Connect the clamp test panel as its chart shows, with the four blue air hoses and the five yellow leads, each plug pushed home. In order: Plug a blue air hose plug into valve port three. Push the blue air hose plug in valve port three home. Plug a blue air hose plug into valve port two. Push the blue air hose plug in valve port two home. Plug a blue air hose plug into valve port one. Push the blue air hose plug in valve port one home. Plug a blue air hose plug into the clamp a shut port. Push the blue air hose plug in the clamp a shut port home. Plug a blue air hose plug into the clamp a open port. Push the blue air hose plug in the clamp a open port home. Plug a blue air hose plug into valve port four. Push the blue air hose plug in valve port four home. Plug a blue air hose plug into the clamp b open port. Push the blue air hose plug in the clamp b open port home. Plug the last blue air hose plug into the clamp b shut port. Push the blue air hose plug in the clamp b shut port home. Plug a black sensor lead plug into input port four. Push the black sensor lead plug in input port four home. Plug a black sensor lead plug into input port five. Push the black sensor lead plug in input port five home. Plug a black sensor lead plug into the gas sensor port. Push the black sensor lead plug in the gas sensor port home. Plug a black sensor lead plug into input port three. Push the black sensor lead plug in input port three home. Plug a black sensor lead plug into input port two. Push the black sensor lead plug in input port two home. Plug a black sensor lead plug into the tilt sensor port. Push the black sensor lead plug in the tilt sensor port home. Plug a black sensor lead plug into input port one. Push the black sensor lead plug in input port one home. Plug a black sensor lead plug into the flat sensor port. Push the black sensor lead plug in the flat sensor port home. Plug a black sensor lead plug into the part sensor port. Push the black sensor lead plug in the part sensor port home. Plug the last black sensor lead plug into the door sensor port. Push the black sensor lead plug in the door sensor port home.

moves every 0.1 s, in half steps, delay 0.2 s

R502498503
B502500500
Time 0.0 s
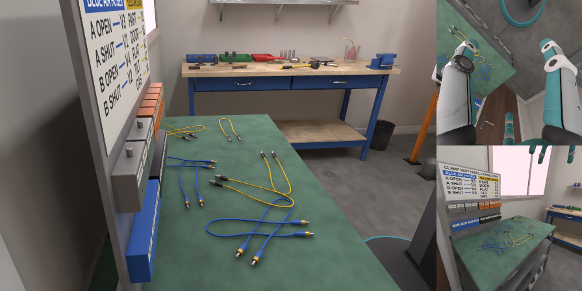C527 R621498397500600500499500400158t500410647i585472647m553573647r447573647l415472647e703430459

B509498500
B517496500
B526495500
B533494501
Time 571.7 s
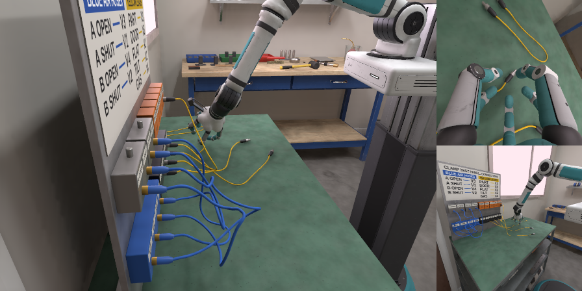C527 R488619503462574555592521534050t500467647i531490647m520527646r480527647l468490647e568488480

hold
hold
hold
hold
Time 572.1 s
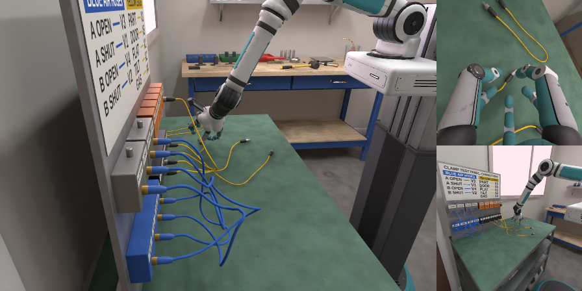C527 R488619503462574555592521534050t500467647i531490647m520527646r480527647l468490647e568488480

R495506519500514500500
R488516537500530500500
R488524543500532500500
R490528536500526500500
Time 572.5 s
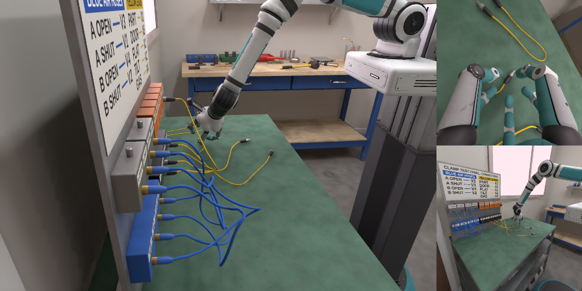C527 R487620506466574558594521528050t500467647i531490647m520527646r480527647l468490647e567489481

R496528524500516500500
R498524514
R501514507
R502506503
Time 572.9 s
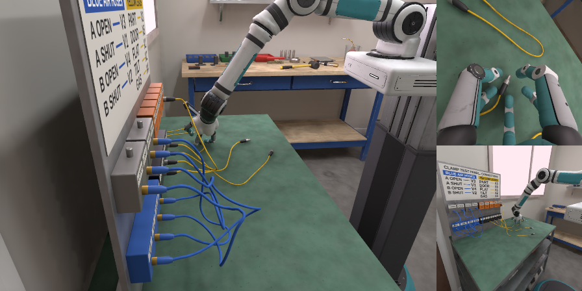C527 R485626512477575563597520512050t500467647i531490647m520527646r480527647l468490647e564500483

hold
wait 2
R502500503
hold
R502502503
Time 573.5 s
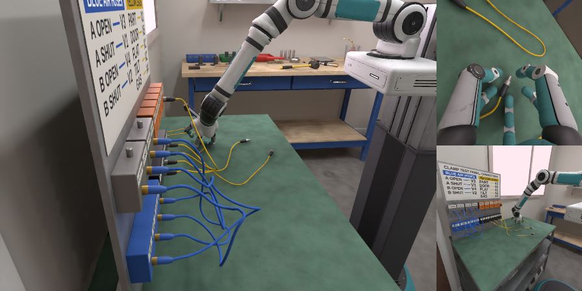C527 R485628513477574563597521512050t500467647i531490647m520527646r480527647l468490647e564502484

R502502503t500502500i498501500m499499500r502498500l502501500
R502506503t500505500i495502500m497496500r503495500l505502500
R502508503t500509500i492503500m495493500r505493500l508503500
R502508503t500511500i490503500m494491500r506491500l510504500
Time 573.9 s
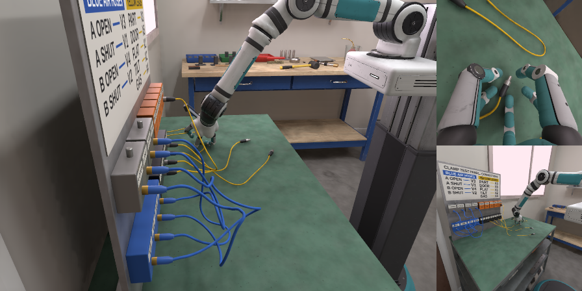C527 R485629513477574562597521512050t500467647i531490647m519527646r481526647l469490647e563502484

R502508503t500511500i489503500m493491500r506490500l511504500
R502508503t500511500i488504500m493490500r506490500l511504500
Rt500505500i494502500m493491500r502495500l499501500
Rt500505500i494502500m497495500r502494500
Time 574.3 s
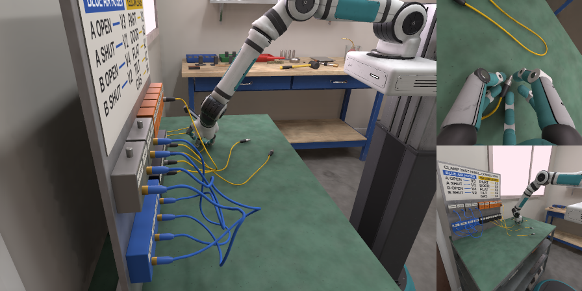C527 R485630513477575562597521512028t500479647i522493647m514519647r488518647l480492647e563504484

Rt500501500i498501499m499499499r500496499l501504499
Rt500507496i489503494m495493494r505488493l512507495
R501498502t500515491i479507485m488484486r512479484l523511487
R501482502t500521485i472509477m483477478r517472475l531514477
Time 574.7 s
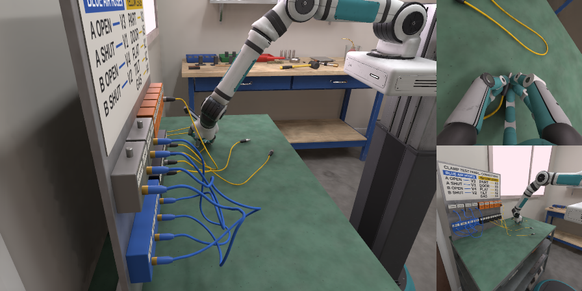C527 R485631513477575562597521512014t500485647i514496647m508511647r492515648l482491646e563504484

R501460502t500519486i474509478m484478479r516471475l529516476
R501438502m486480481
R501428502t500512491i480506484m489484486r512475481l522513482
R501450502t500509494i484505489m492488490r509480486l517512487
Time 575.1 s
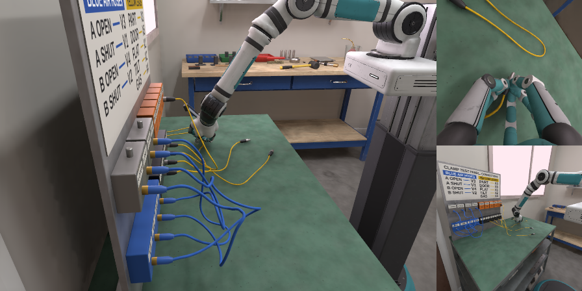C527 R485627513477574562597521512004t500492643i508498643m504507642r496514645l489491645e564501484

R502482503t500505498i490503494m495492495r506484491l512510492
Rt500501500i495502498m498497499r502489495l507508496
Rt500499501i498501500m500500501r500492497l504506498
Rt500501500i497501499m500499500r501490496l505507497
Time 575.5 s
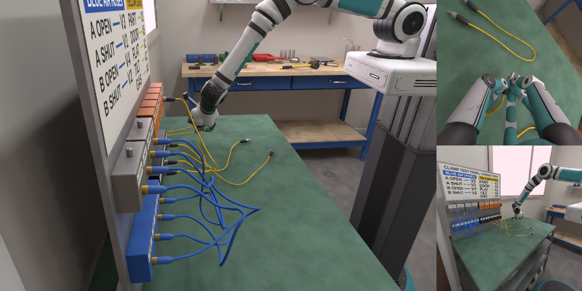C527 R485617513476574562597521512005t500491643i508497643m504507642r496514646l489491645e566493484

Rt500503499i494502497m498497499r502489495l507507496
Rt500504498i493503496m497495497r503487494l509508495
R501510502t500505497i491503495m496494496r504486493l510508494
R503530500t500506496i490503494m496493495r505485492l512509492
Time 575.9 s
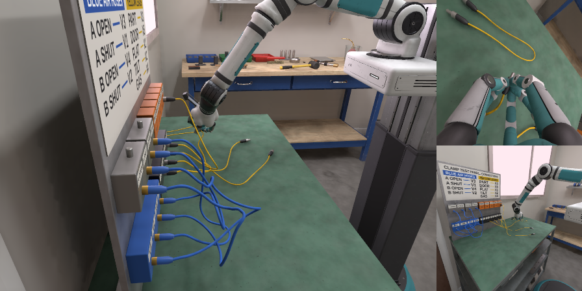C527 R485617513477574563597521512008t500489645i510497645m505508644r495515647l487491646e566493484

R503544500t500507496i489504493m495493495r506484491l513509492
R503546500t500507496i488504492m495492494r506483490l513510491
R503538500t500508496i487504492m494491494r507482490l514510491
R504528502t500508495i486505491m494490493r507482489l515510490
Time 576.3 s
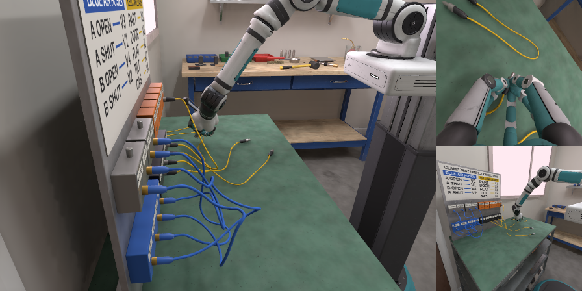C527 R485623513477574563597520512006t500490644i509497645m505507643r495514647l488491646e564498484

R502516503t500505497i490504493m496493495r507485491l513508492
R502504503t500494500i502499498m503504500r499496496l500504497
R502492503t500481502i517495502m512516503r489509500l486499500
R502480503t500483501i522493502m515520503r486513500l481497500
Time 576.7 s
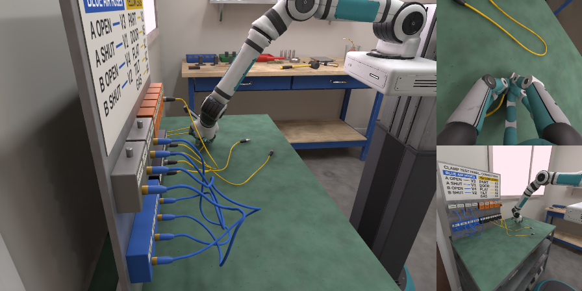C527 R485630513477574563597520512005t500491644i509497645m504507643r496514647l488491646e563503484

R502480503t500482502r485514500l480498501
R501484502r490509500l487499501
Rr496503501l495500501
R501496502
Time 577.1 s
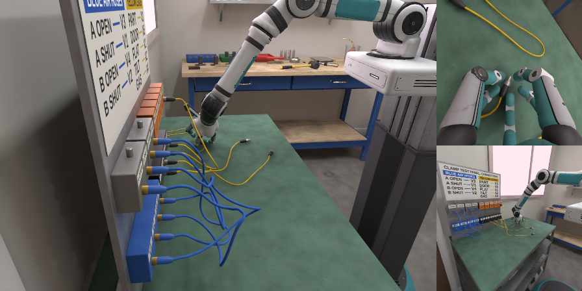C527 R486627513476574563597521512041t500473646i527491646m517523646r484524646l473489646e564501484

Rl501500500
R502498503r501499500
R504500502
R503504500
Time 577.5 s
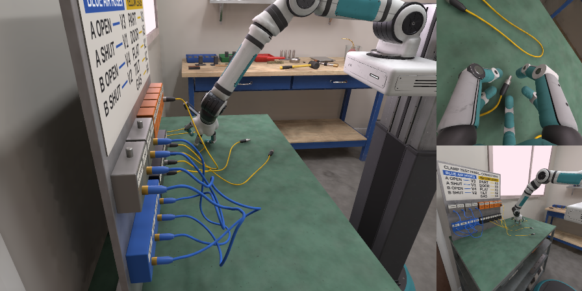C527 R485627513477574563597521512051t500467647i532490646m520527646r480528647l468489647e564500484

R503506500
R501504502
hold
hold
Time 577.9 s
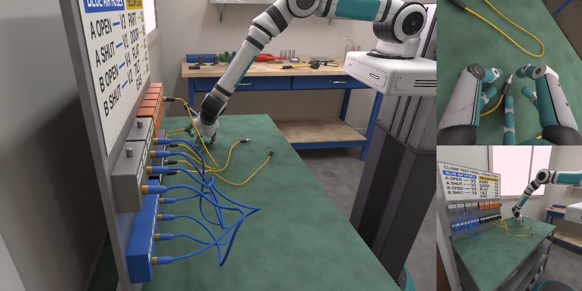C527 R486628513477574563597520512051t500467647i532490646m520527646r480527647l468490647e564501484

hold
hold
hold
hold
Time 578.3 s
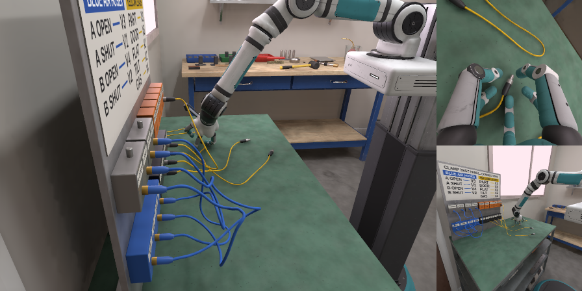C527 R485628513477574563597521512051t500467647i532490646m520527646r480527647l468490647e564502484

hold
R504500512500496500500
R508500519
R507500515500498500500
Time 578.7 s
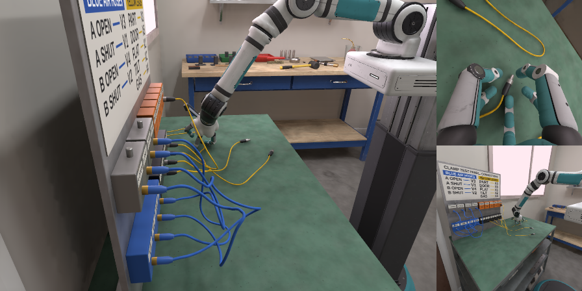C527 R485628513477574563597521512051t500467647i532490646m520527646r480527647l468490647e564502484

R503500508
R502502503
R501502502t500502500i499501500m499499500r501498500l501501500
R501504502t500505500i495502500m497497500r503495500l504502500
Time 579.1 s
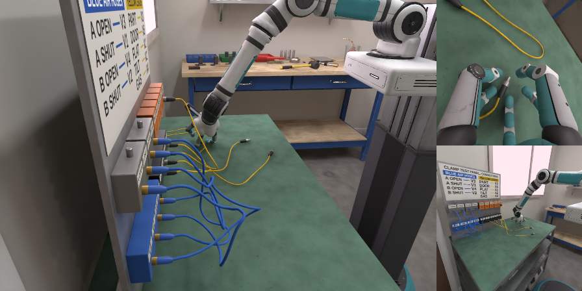C527 R486628516475574562597520514051t500467647i532490646m520527646r480527647l468490647e564501485

R501508502t500508500i492503500m495494500r505493500l507503500
R502510503t500510500i490503500m494492500r506491500l510503500
R501508504t500511500i489503500m494491500r506490500l510504501
R501506504t500512500i488504500m493490500r506490500l509504501
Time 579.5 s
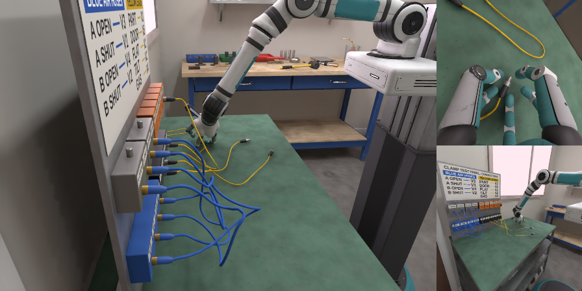C527 R486629515475574562597520514042t500472647i528491647m518525646r484524647l472490646e563502485

R504506505t500508500i489503500m493490500r503493500l510504501
Rt500505500i495502500m497496500r502494500l505503500
Rt500503500i496501499m497496500r501494499l505505499
Rt500503499i495502498m498497498r501493497l505506497
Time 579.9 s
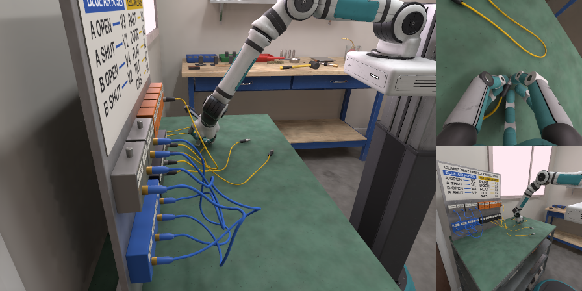C527 R486631515475574562597520514018t500485647i516495647m510514647r492516648l483492647e563503485

R502496503t500508496i488504494m493490494r506487493l512508493
R502480503t500513493i482506489m490485489r509481488l519511488
R501460502t500511493i485505490m491487490
R501438502t500508495i488504492m493490493r506483490l515510490
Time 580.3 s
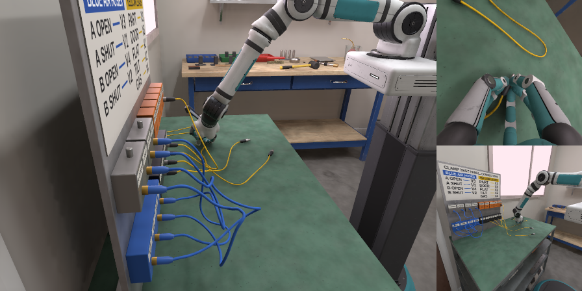C527 R486631516475574562597520514011t500488646i511497646m507510646r494515647l486491647e563503485

R501430502t500497502i503499502m502502503r498496500l501504500
R501452502t500497501i502499501m503503502r497495499l500505499
R502482503500500500500t500502499i496501498m499498499r500490496l506507496
Rt500499500i501500500m500500501r499494498l502505498
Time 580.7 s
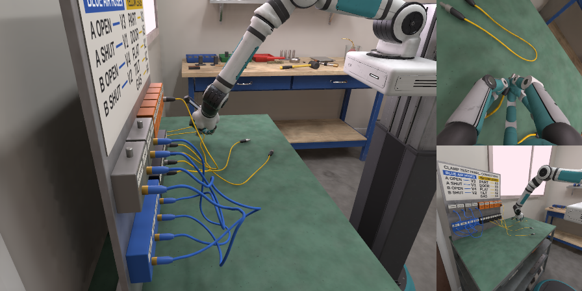C527 R486619516475574562597521514007t500490645i509497645m505508645r496515647l488492647e565493486

Rt500500501m500500501r499493499l503506499
Ri501500501r499492499l503507499
Rr499490497l505508498
Rr499489496l505509497
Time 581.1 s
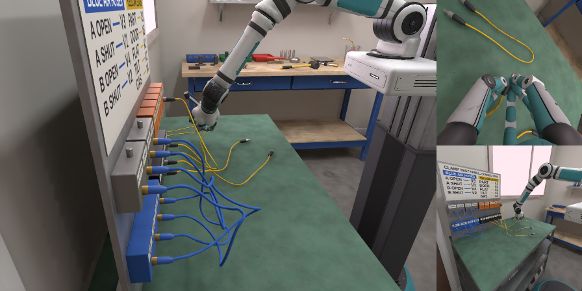C527 R486617516475574562597521514011t500488646i511496646m507510646r494515648l486491648e566492486

Rr499488496l506510496
R501498502r499488495l506510495
Rr499487495l507511495
R501510502r499486494l507512494
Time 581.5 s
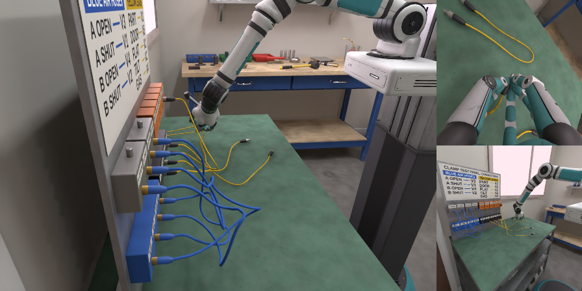C527 R486617516475574562597521514011t500488647i512496647m507510647r493515649l486492649e566492486

R502530499r499485494l508513494
R502542499r499484493
R501544502r498484493l508514493
R502536503r498483493l509515493
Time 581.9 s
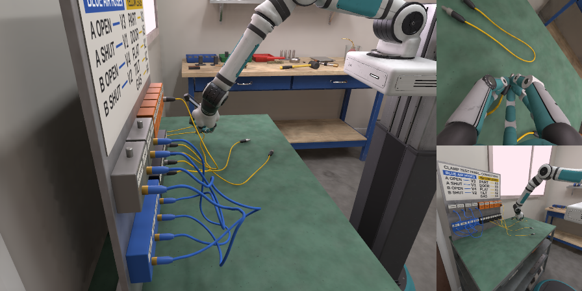C527 R486621516475574562597520514011t500488647i512496647m507510647r494514648l486492648e565494485

R504528502r498482492l509516492
R503514500t500497499i502499499m502502499r496484492l506515492
R504500502t500493499i506498499m504505499r493487492l502515492
R503488500t500490500i509497500m506508500r490491493l498514493
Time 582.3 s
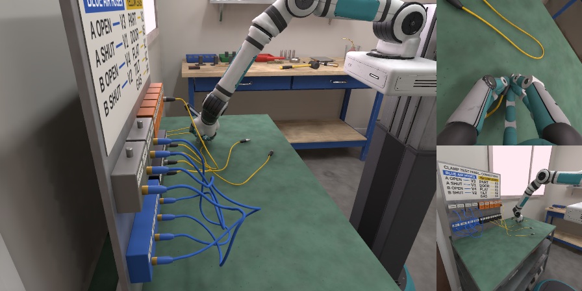C527 R486629516475574562597520514011t500488647i512496647m507510647r494514648l486492648e563501485

R503482500t500489500i511496500m507510500r487494493l493513493
R501482502t500489500i512496500m507510500r486497494l490511494
R501488502t500489500i512496500m507510500r485500495l488508495
R502494503t500492500r488501496l490506496
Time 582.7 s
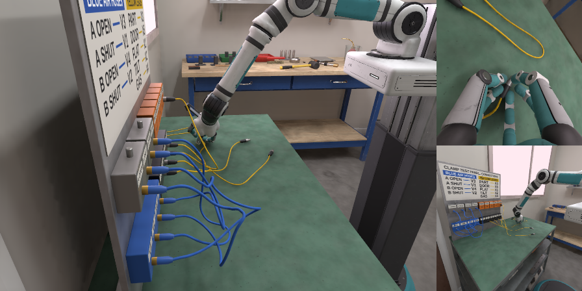C527 R486628515475574562597521514026t500479647i519494646m512516646r488517645l480494645e564500485

Rt500495500r490500498l493506498
Rl496505499
Rr496498501l499503501
R501502502r499497502l501502502
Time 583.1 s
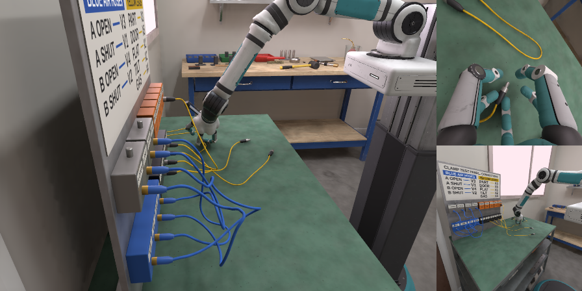C527 R486626515475574562597521514050t500468646i531490646m519526646r474522642l465498642e564499485

R502506503r501497502l503500502
Rr503497502l504499502
R502502503r504498502l505499502
Rr505499501l504499501
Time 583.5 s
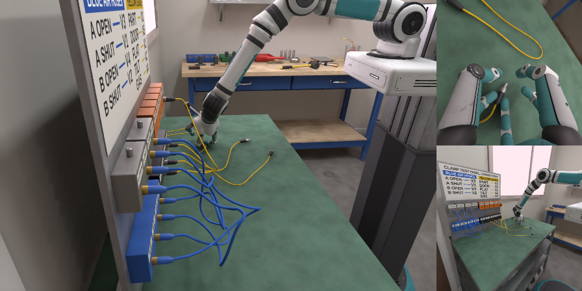C527 R486627516475574562597520514052t500467646i531490646m519526646r471523644l463498644e564500485

Rr505499501l504499501
Rr504500501l503498501
Rr506503500l503495500
Rr504504500l501495500
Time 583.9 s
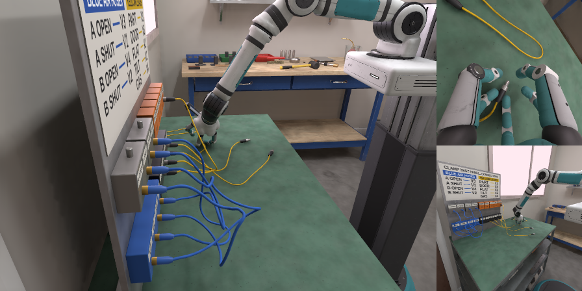C527 R486628516475574562597521514050t500467646i531490646m519526646r476523646l467496646e564500485

R503498500l500496500
Rr500502500
hold
hold
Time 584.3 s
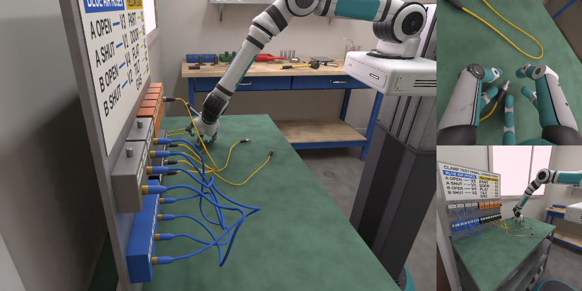C527 R486628516475574562597521514049t500467646i531490646m519526646r481526647l470491647e564500485

R505500496498502501500
R510502490498506501500
R510502490500506500500
hold
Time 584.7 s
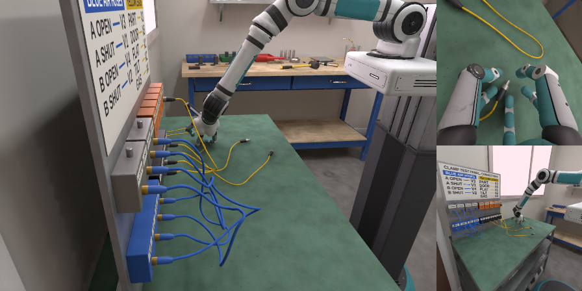C527 R486628515475574562597521514049t500467646i531490646m519526646r481527647l469490647e564500485

R500502500
R501502502l501500500
R501504502t500503500i497501500m498498500r502497500l504501500
R501506502t500507500i493502500m496495500r503494500l506502500
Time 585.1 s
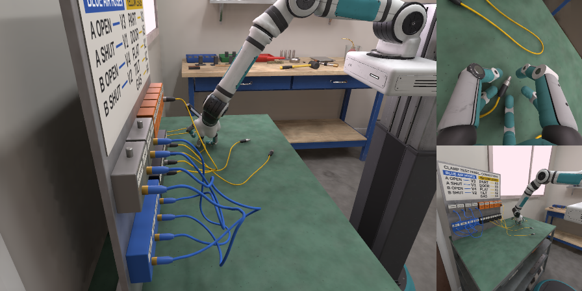C527 R487629514477574563597521511049t500467646i531490646m519526646r481527646l469490647e564501484

R502508503t500510500i490503500m494492500r504492500l509503500
R501510504t500511500i489504500m493491500r505490500l510504500
R501508504t500511500i488504500m493490500r505491501l510505500
R502506503t500511500i488504500m493490500r505491501l509505500
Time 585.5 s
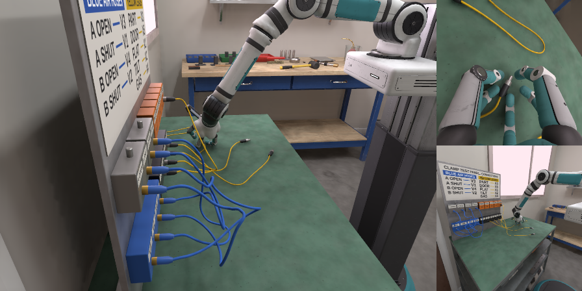C527 R487630513477575563597521511038t500473646i526491647m516522647r486522646l476491646e563502484

R502504503t500501498i496501497m498497497r500497498l503503497
Rt500506494i488504490m492490490r505488490l513507490
R502502506t500513488i479507480m487482481r511478480l523511480
Rt500519486i475508478m485479478r514474476l528514476
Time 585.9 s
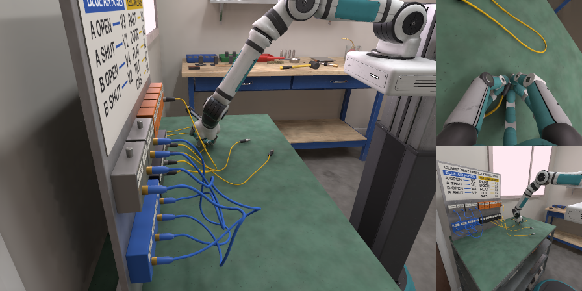C527 R487631513477575563597521511017t500485647i515495647m510513647r492516647l484492647e563503484

R501486502t500515490i480507484m488483484r512476480l524514479
R502468499t500515490m488482484r512476480l525515479
R503446500t500513492i483506487m489484486r511477482l523514481
R502428503t500509495i487505492m492487491r508481487l518512486
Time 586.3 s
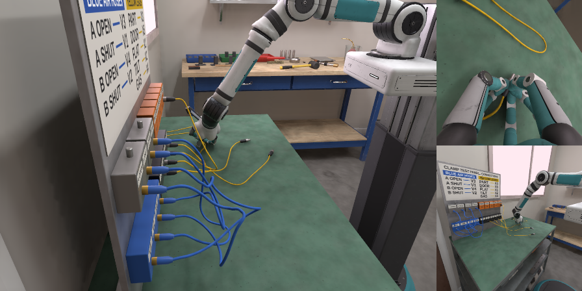C527 R487631514477574563597521511006t500490640i506497638m505507639r496514642l489491642e563503484

R502438503t500505497i492503495m495491494r505485491l514510490
R502470503500502500500t500503499i495502498m497494497r503488494l510509493
Rt500504498i494503496m496493496r504487493l511509492
Rt500507497i492503495m495492495r505485491l514510491
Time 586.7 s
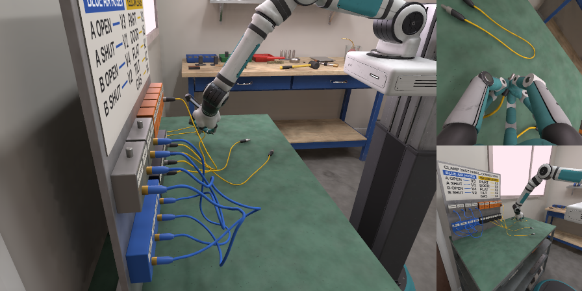C527 R487618514477574563597521511007t500489641i507497640m505508640r496514643l489491643e566492484

Rt500508495i490504493m494490493r506483489l515511489
Rt500509495i489504493m493489493r507482489l516511489
Rt500510494i488505491m492488491r508481488l518512487
Ri487505491r508481487l519512486
